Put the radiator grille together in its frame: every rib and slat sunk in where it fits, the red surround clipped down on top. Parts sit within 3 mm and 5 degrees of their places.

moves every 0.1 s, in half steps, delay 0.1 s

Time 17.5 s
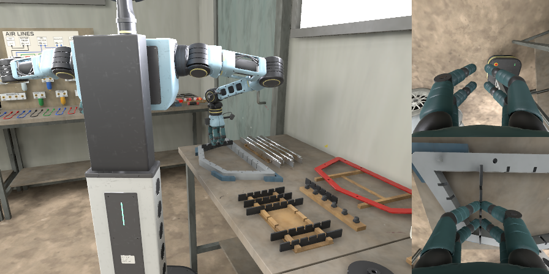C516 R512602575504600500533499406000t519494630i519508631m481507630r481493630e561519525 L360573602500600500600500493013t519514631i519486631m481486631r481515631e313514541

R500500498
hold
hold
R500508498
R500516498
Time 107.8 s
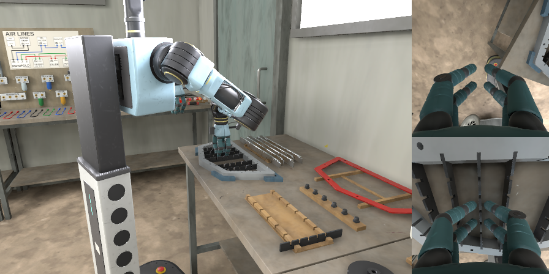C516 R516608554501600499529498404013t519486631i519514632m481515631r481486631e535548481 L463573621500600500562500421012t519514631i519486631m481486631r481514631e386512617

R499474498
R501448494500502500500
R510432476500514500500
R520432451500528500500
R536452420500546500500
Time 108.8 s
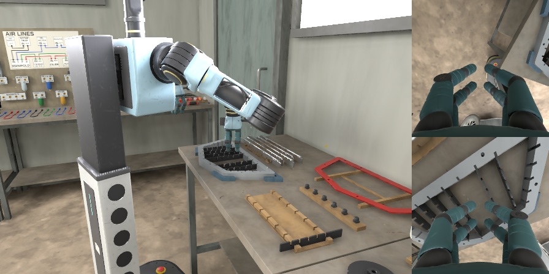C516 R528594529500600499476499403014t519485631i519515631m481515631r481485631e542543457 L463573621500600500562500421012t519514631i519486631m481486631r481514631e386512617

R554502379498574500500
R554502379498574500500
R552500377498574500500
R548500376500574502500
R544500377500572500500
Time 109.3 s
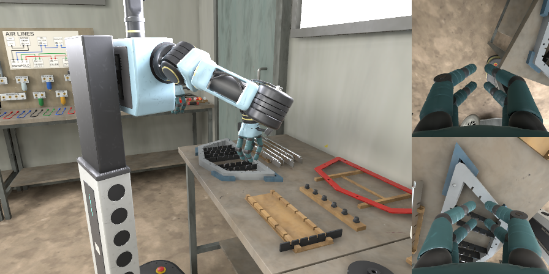C516 R541594502500600500426499433014t519485631i519515631m481515631r481485631e539532428 L463573621500600500562500421012t519514631i519486631m481486631r481514631e386512617

R540500376500572500500
R538498375498572500500
R534498375498572500500
R530498374500572500500
R527498373500572500500
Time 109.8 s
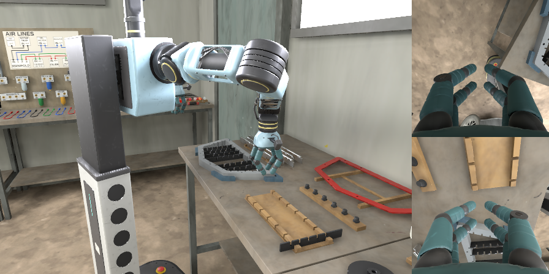C516 R550594473500600500401500484014t519485631i519515631m481515631r481485631e530507409 L463573621500600500562500421012t519514631i519486631m481486631r481514631e386512617

R523498370500574500500
R521498369498572500500
R519498371498572500500
R519498371500572500500
R517498370500572500500
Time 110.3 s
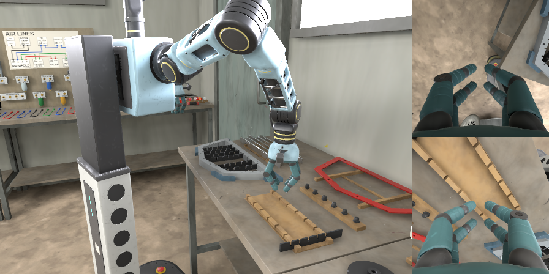C516 R556594444500600500409500541014t519485631i519515631m481515631r481485631e519486405 L463573621500600500562500421012t519514631i519486631m481486631r481514631e386512617

R517498370498572500500
R515500370498572500500e473490492
R514500372498570500500e478500489
R513504380498566500500
R511508394498560500500
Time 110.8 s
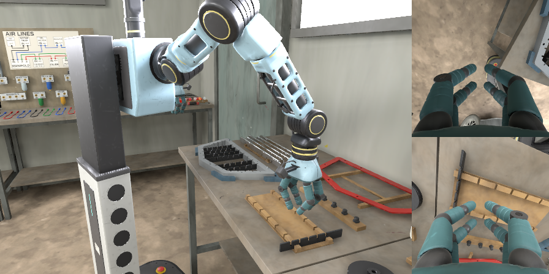C516 R560594414500600501446499584014t519485631i519515631m481515631r481485631e512481404 L463573621500600500562500421012t519514631i519486631m481486631r481514631e386512617

R508522424498542500500
R504530456498524500500
R500524482
hold
R496502499500500500500
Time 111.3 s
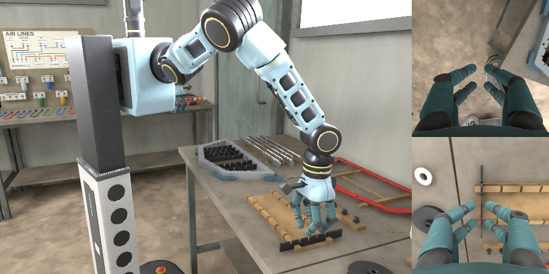C516 R562599401500600500469500595014t519485631i519515631m481515631r481485631e513485402 L463573621500600500562500421012t519514631i519486631m481486631r481514631e387512617

hold
hold
R507516506
R516532510
R514542510
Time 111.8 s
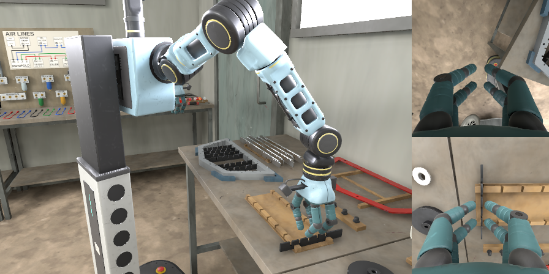C516 R562601402500600500469500595014t519485631i519515631m481515631r481485631e514485402 L463573621500600500562500421012t519514631i519486631m481486631r481514631e387512617

R509538506498502500500
R501524502
R498510500
hold
hold
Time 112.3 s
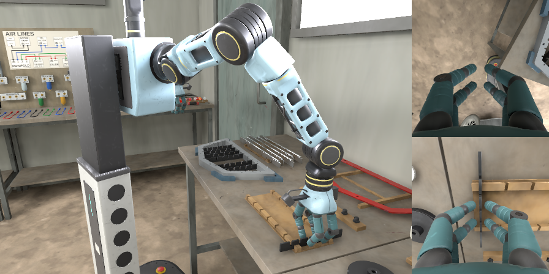C516 R564607403500600500470500595014t519485631i519515631m481515631r481485631e518491403 L463573621500600500562500421012t519514631i519486631m481486631r481514631e386512617

hold
hold
hold
R498498501
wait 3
R498500501t500504500i500496500m500495500r500505500
hold
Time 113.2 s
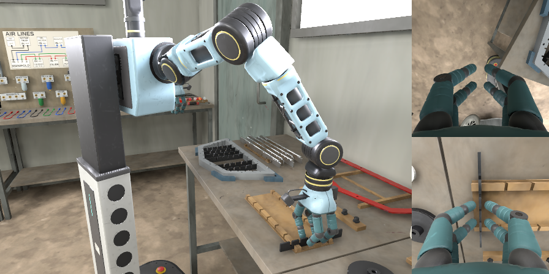C516 R564607403500600500470500595014t519485631i519515631m481515631r481485631e519491403 L463573621500600500562500421012t519514631i519486631m481486631r481514631e387512617

Rt500504500m500495500r500505500
R498498500t500504500i500496500m500495500r500505500
Rt500504500i500496500m500495500r500505500
Rt500504500m500495500r500501500
Rt500499500m500500499r500499499
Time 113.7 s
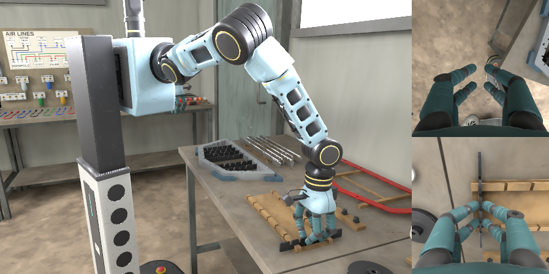C516 R564607403500600500470500595002t519491631i519510631m481509632r481491632e519491403 L463573621500600500562500421012t519514631i519486631m481486631r481514631e387512617

Rt500507497i500489495m500487494r500513494
Rt500515492i500478488m500476486r500526486
Rt500521488i500471481m500469479r500533479
R498484500m500469479r500531479
R498460500
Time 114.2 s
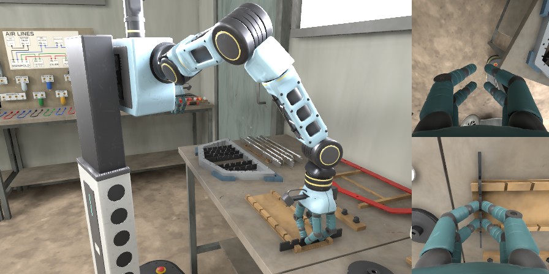C516 R564607403500600500470500595000t519493630i519507630m481507631r481493631e519491403 L463573621500600500562500421012t519514631i519486631m481486631r481514631e387512617

R495438511500492500500
R493428529500480500500
R486440558502460500500e471460501
R482462592502438500500e483476502
R478484618502422500500e499492504
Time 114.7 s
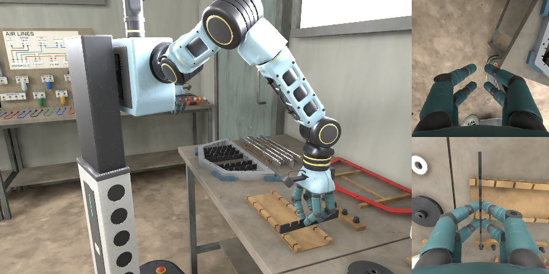C516 R563595408500600499459501591000t519493630i519507630m481507631r481493631e513482403 L463573621500600500562500421012t519514631i519486631m481486631r481514631e387512617

R475496628502414500500
R473500631502412500500
R473500631502412500500
R471498629500412500500
R471498629502414500500
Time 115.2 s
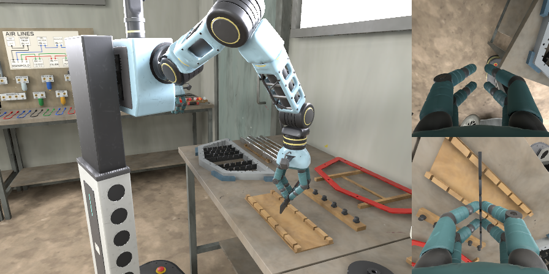C516 R558594436500600500411500546000t519493630i519507630m481507631r481493631e516483405 L463573621500600500562500421012t519514631i519486631m481486631r481514631e387512617

R469498628502414500500
R467500630502412500500
R465500629500412500500
R463500627500412500500
R463498627502414500500
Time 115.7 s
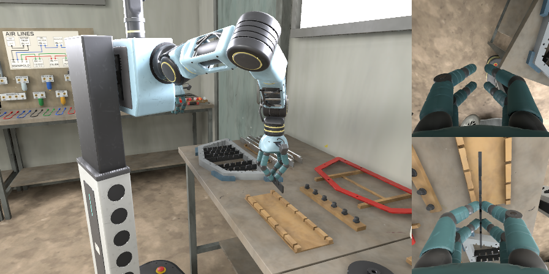C516 R551594466499600499402499478000t519493630i519507630m481507631r481493631e526497407 L463573621500600500562500421012t519514631i519486631m481486631r481514631e386512617

R461498626502414500500
R457498626502414500500e541630569
R452498624500412498500
R448498623500412498500
R442498622500414498500
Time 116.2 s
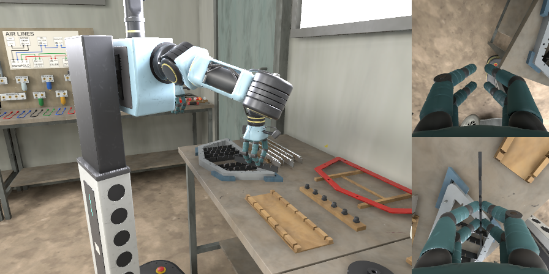C516 R542593495499600499440499420000t519493630i519507630m481507631r481493631e536527420 L463573621500600500562500421012t519514631i519486631m481486631r481514631e386512617

R440498619502414500500
R438498619502414500500
R442502614502418500500
R447508602500426498500
R458518578502442499500
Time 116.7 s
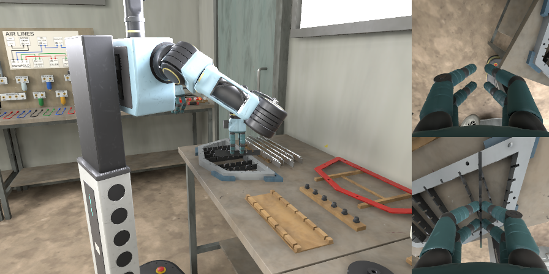C516 R528594523500600498504498400000t519493630i519507630m481507631r481494631e541544448 L463573621500600500562500421012t519514631i519486631m481486631r481514631e386512617

R475530545502464500500
R489532518502484500500
R497520503t500518490i500471481r500530480
hold
hold
